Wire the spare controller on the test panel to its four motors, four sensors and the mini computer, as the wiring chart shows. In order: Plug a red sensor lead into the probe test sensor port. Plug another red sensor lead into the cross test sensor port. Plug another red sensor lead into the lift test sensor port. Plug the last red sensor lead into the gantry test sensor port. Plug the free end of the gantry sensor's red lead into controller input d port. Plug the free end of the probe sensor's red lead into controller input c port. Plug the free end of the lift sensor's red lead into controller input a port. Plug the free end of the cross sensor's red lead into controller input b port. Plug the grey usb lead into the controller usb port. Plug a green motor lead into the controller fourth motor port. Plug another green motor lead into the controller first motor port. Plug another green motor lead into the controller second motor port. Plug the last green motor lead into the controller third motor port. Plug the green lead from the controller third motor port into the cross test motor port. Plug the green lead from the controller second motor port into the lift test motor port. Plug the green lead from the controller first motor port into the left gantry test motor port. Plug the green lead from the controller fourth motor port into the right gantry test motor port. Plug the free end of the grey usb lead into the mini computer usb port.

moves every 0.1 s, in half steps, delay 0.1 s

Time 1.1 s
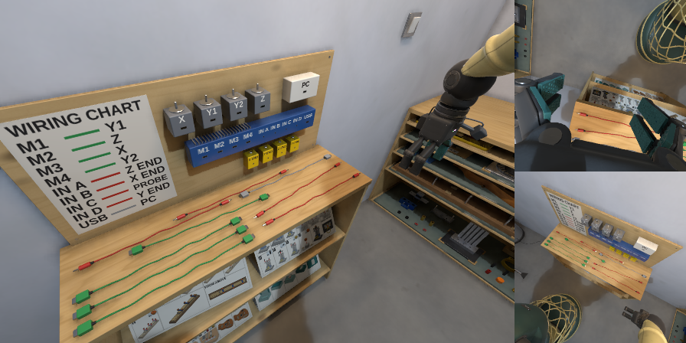C540 R613603377500600500416500446112e618453300

hold
R489496503503500502500e495498497
R472490509510498506500e485492491
R454484515514496511500e474488485
R439480520520496514500e471488483
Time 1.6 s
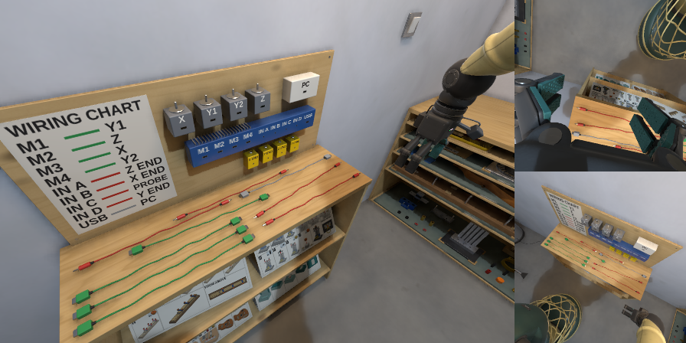C540 R607601379495600506417500445112e615451298

R432478525523496516500e472488481
R430476528525496517500e473488482
R430474528524496519500e477490484
R428472527522496518500e480492486
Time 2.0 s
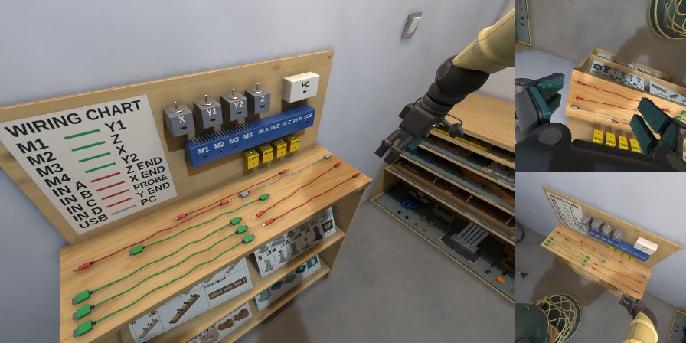C540 R591595386482595525419500442112e608448295

R437476523521496515500e488494488
R456484516516496512500e497498493
R476490509509498508500e507500497
Re510500499
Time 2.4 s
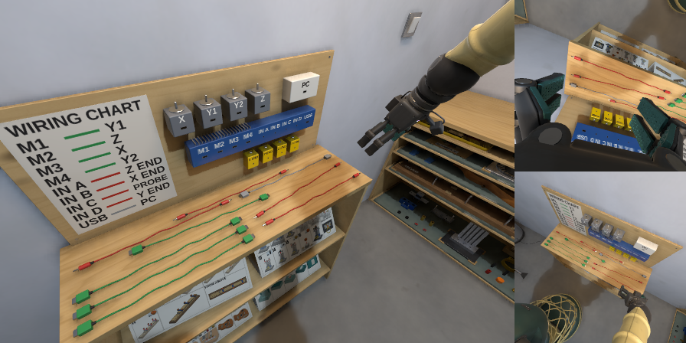C540 R582592389475591534420500440112e605447293

hold
hold
hold
hold
R498498499
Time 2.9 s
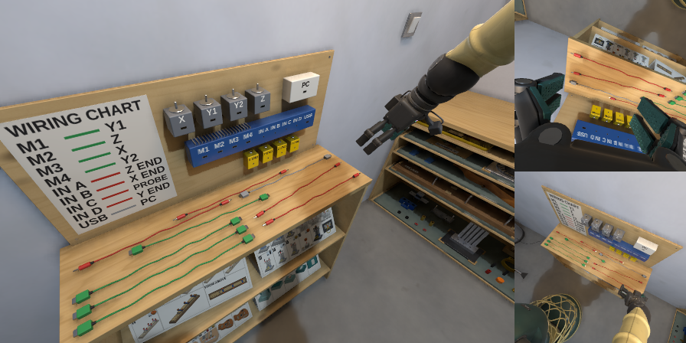C540 R582592389475591534420500440112e606447293

hold
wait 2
R479500504503496502500e508504507
R457502509506492506500e520508514
R438504514508490510500e532514524
